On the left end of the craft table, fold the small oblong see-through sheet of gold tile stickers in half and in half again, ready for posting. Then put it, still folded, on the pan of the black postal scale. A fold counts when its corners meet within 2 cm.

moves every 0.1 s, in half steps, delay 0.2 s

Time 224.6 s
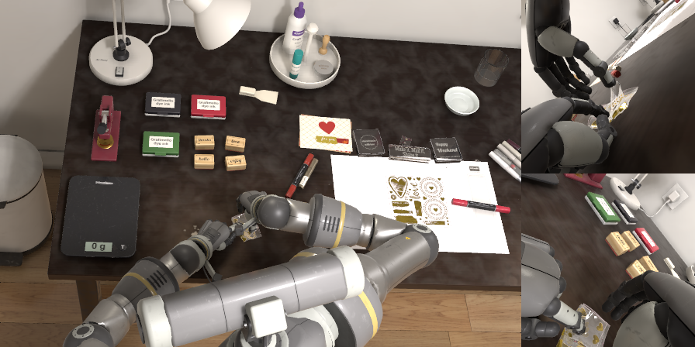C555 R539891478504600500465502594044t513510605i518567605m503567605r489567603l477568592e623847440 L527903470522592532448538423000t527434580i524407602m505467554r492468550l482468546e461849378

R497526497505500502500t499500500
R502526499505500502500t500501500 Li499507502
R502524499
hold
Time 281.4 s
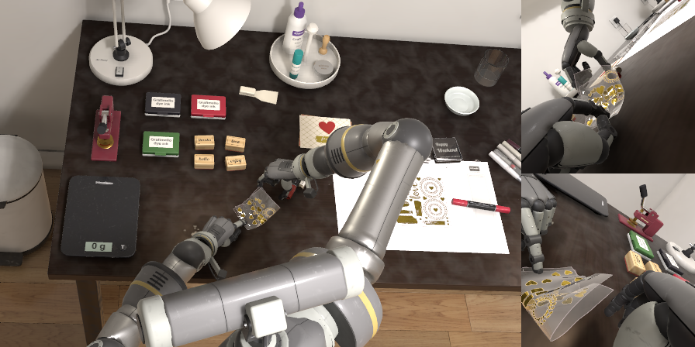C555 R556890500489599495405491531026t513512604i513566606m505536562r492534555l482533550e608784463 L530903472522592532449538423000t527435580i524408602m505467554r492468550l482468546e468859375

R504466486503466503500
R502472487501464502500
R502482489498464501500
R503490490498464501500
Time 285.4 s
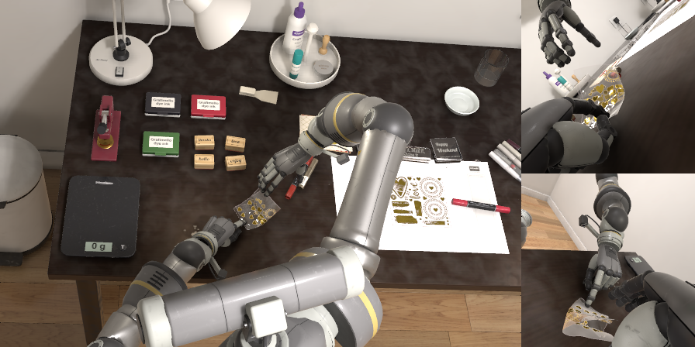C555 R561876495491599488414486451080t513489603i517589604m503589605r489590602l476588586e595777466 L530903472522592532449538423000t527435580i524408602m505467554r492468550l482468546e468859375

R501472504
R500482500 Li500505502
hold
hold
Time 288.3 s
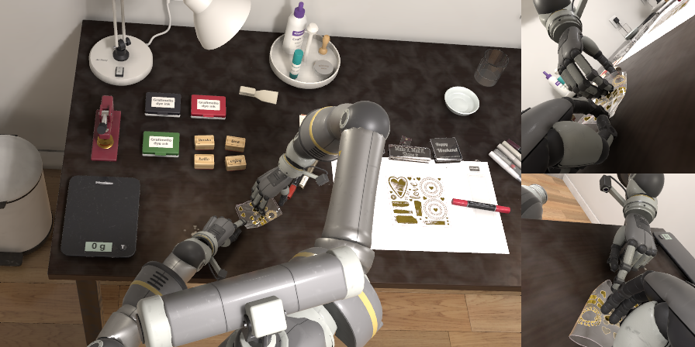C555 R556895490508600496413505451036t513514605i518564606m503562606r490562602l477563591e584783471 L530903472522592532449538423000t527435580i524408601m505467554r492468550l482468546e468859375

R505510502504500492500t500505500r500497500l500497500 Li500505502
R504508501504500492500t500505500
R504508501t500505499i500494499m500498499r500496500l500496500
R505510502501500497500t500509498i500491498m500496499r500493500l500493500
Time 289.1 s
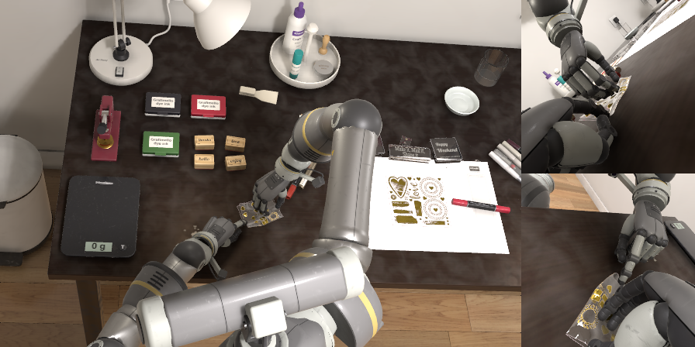C555 R556897491515599500414513451012t513529603i518553605m503553604r490550602l476552592e581783471 L530903472522592531449538423000t527435580i525406602m505467554r492468550l482468546e468859375

Rt500497501i500499500r500498500l500498500
L498502501
Rt500496501i500501500m500500501 L499496503i498507502
Rt500497501 L499492504
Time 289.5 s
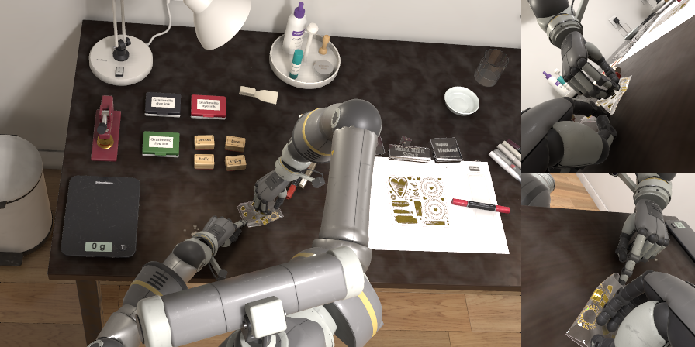C555 R556897491516599500414514451011t513527603i517551605m503553604r490548602l477549592e581783471 L530903472522592532449538423000t527435580i525407602m505467554r492468550l482468546e468859375

L500492506i499506501
Rt500498501 L505494509
Ri500501501 L505498509i501497499
L505502507i501494498
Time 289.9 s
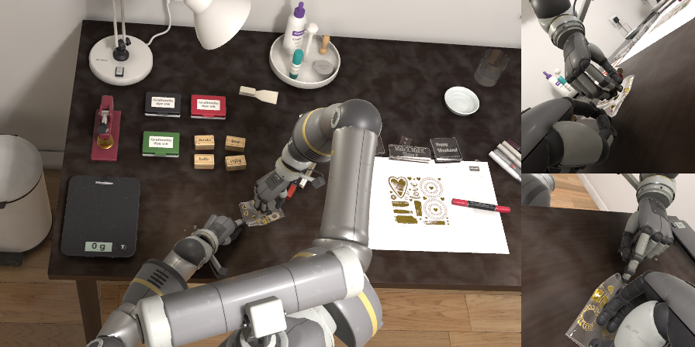C555 R556897491516599500414514451014t512524604i517550604m503552604r490547602l477549592e581783471 L531902473521593531449538423000t527435580i523414604m505467554r492468550l482468546e469858376

Rm500500501r500499500l500499500 L503508503i501494498
L503510501
Rt501501500i500501500 L500510500
R503502501500500500500t501500500m500501501r499501501 L500508500
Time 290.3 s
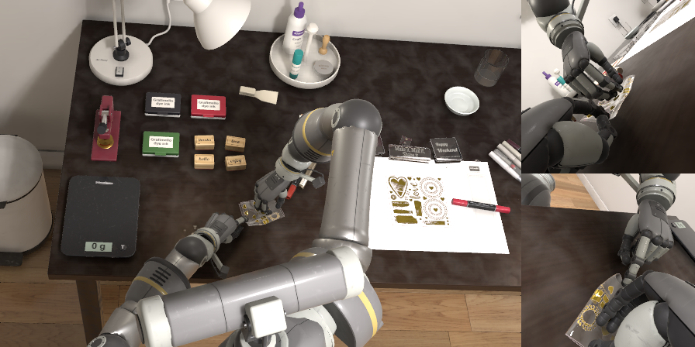C555 R556897491516599500414514451014t512524604i517550605m503551604r490546602l476548592e581783471 L531903474521593531449538423000t527435580i524408602m505467554r492468550l482468546e470858377

R503498501497500503500t500499500i500504501m500504501r499506501l500505501
R503496501496500508500i500506501m500505501r500508500l500507500
R501496502494500508500t500495500i500509501m500508501r500511500l500512500 Li500502501
R501498502494500508500t500499500i500505500m500503500l501507500
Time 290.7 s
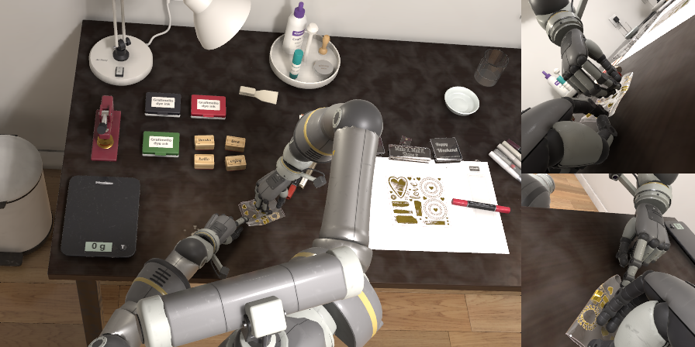C555 R557896491513599499414511451017t513523604i517553605m503554605r489550602l476552592e583783471 L531903474521592531449538423000t527435580i524406601m505467554r492468550l482468546e470858377

R500500500496500508500t500496500i500505500m500504500r500508500l501507500 Li500503502
R500500500496500508500t500499500i500501500m500501500r500503500l500502500
R500498500496500506500t500496500i500504500m500504500r500505500l500505500 Li500504502
R500500500497500503500t500498500i500501500m500502500r500501500l500502500
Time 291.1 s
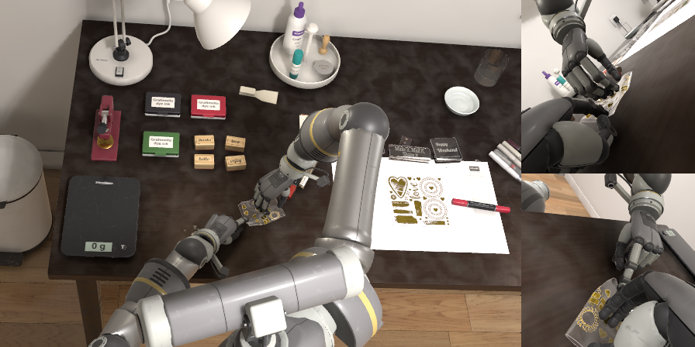C555 R557896491507600496413504451027t512520604i517559605m503559605r489560602l477561592e586785471 L531903474521592532449538423000t527435580i524406602m505467554r492468550l482468546e470858377

R498502501498500505500t500495500i500505500m500505500r500504500l500505500 Li500504501
R498502501498500505500t500498500i500502500m500502500r500501500l500501500 Li500505501
R500502500496500506500t500495500i500505500m500504500r500505500l500504500
R499502498496500506500t500498500i500501500m500502500r500502500l500501500
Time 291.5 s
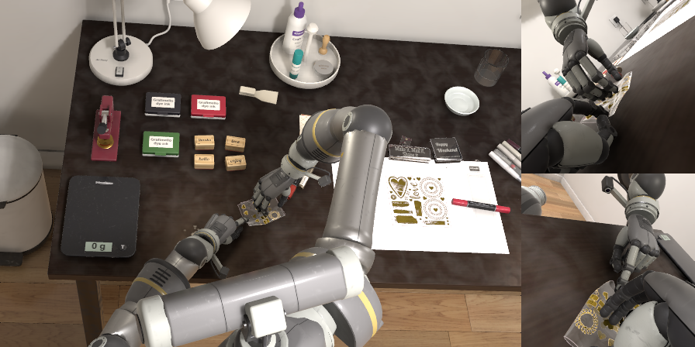C555 R556896491503600493413500451034t512516604i517563606m503563605r489563602l477565592e587786471 L531903474521592532449538423000t527435580i524406601m505467554r492468550l482468546e470858377

R499504498496500506500t500495500i500504500m500505500r500505500l500505500 Li500505502
R498502501498500505500t500493500i500507500m500507500r500507500l500506500
R498502501t500492500i500508500m500508500r500508500l500508499
Ri500506500 Li500506502
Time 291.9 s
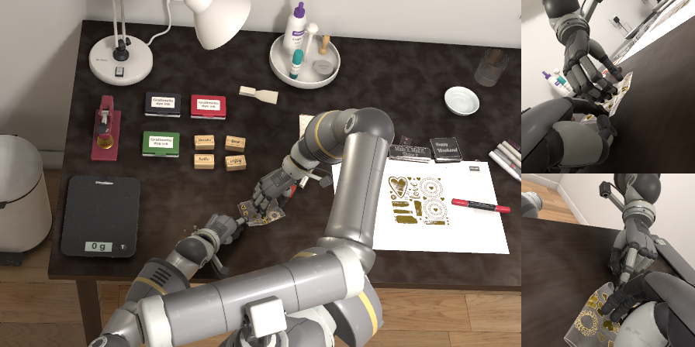C555 R556896491499600491413494451044t512511604i517568606m503568605r489568602l477570592e589789471 L531903474521592532449538423000t527435580i524407601m505467554r492468550l482468546e470858377

hold
hold
R503498501494500508500t501499500r500501500l500501500 Li499506502
R503496501490500519500t501498500i500501500m500501500
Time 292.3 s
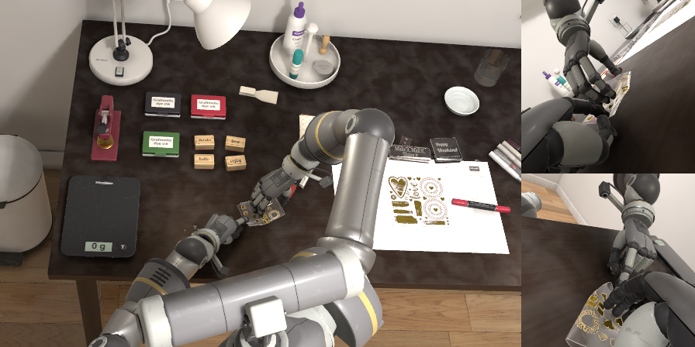C555 R556896491499600491413494451055t512506604i517573606m503573605r489574602l477575591e589789471 L531903474522592532449538423000t527435580i525407602m505467554r492468550l482468546e470858377

R505496502486500522500r500501500
R503494503488500521500i500501500m500501500r500501500l500501500
R503494501491500518500t500499500m500501500
R503496501494500513500t500502500m500498500r500498500l501498501
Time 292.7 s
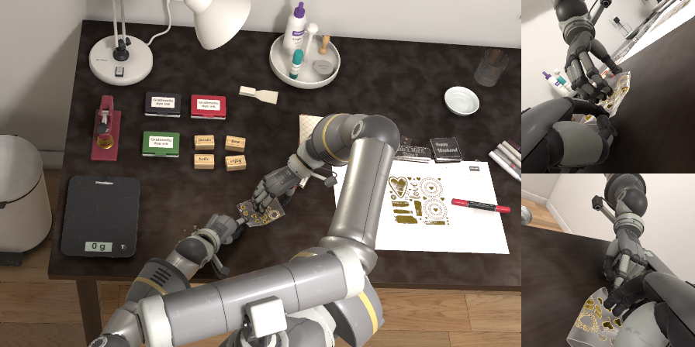C555 R556895491484597482415477452057t513504604i517574606m503574605r489575602l476577591e594795471 L531903474522592532449538423000t527435580i524407602m505467554r492468550l482468546e470858377

R498500501494500508500t500503500m500499500r500498500
R496502499t500508500i500498500m500498500r500496500l500496501
R495502498497500503500t500502500m500498500r500498500l500498500
R495502498t500503500i500496500m500495500r500496500l500496500
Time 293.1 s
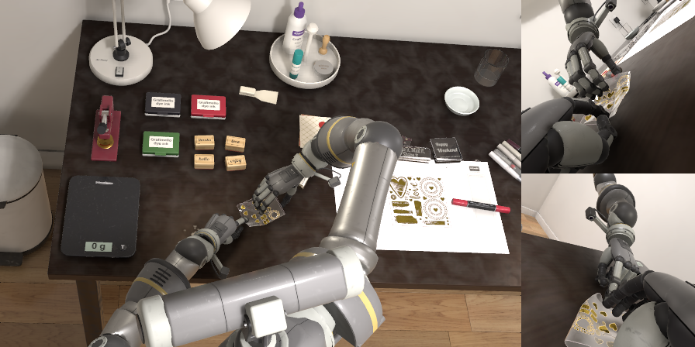C555 R556895491477595479417470453054t513507605i517574606m503573605r489573602l477574592e596798471 L531903474522592532449538423000t527435580i524408602m505467554r492468550l482468546e470858377

R495502498t500502500i500496500m500495500r500496500
R494502496502500499500t500504500i500496500m500495500r500495500l500496500
R495504498502500495500t500504500i500496500m500496500r500496500l500497500
R497502497504500492500i500496500
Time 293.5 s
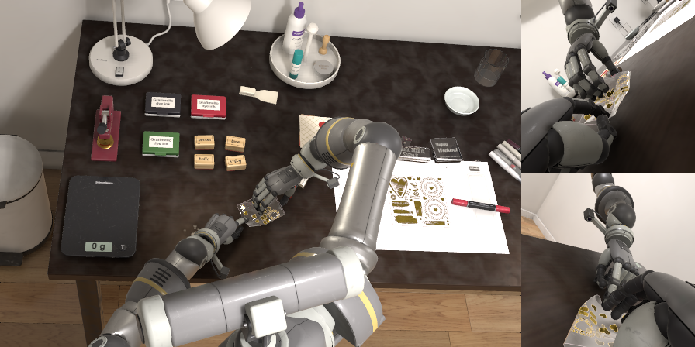C555 R554895490477595478417469453044t513511604i517569606m503567605r489567602l477569592e595798471 L531903474522592532449538423000t527435580i524408602m505467554r492468550l482468546e470858377

R497502499t500503500i500499500r500496500l500496500
Rt500508499i500496499m500497499r500495500l500495500
Rt500512498i500494499m500496499 Li500506502
Rm500496499r500496500l500497500
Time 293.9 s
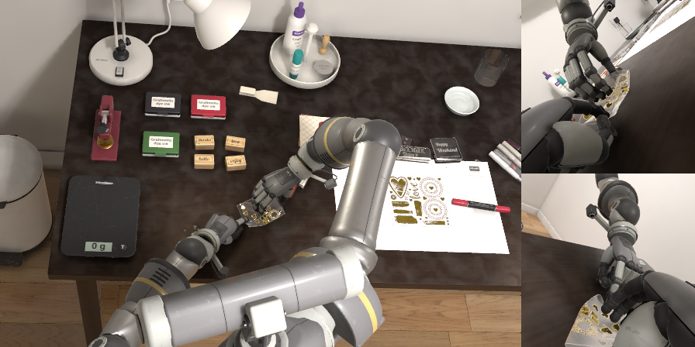C555 R554895490480596480416472452037t513515604i517566605m503565605r489563602l477565592e595797471 L531903474522592532449538423000t527435580i524408602m505467554r492468550l482468546e470858377

Rt500504500m500497500r500496500l500496500
Rt500501500i500498500m500497500r500496500l500496500
R500500500502500499500l500497500
R501502502504500492500t500499500r500499500l500499500
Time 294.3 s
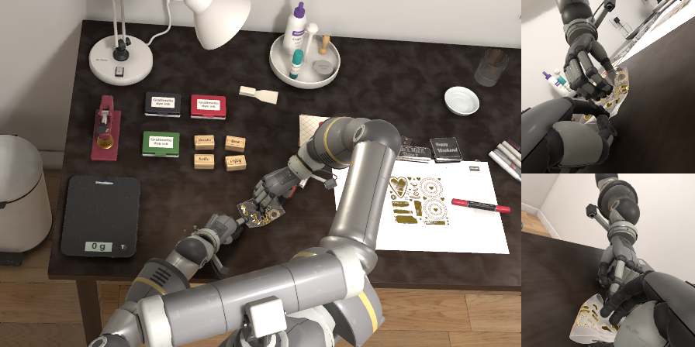C555 R554895490480596480417472452024t513524603i517560605m503560604r489558602l477560592e595797471 L531903474522592532449538423000t527435580i524408602m505467554r492468550l482468546e470858377

R501504502507500485500t499496502i500501501m500500501r500502500l500502500
R501504502510500481500t500497501m500501501r500501500l500501500
R503504501512500481500t500504500i500498500m500499500r500498500l500498500
R503504501512500481500t501511497i500494498m500497499r500496500l500496500
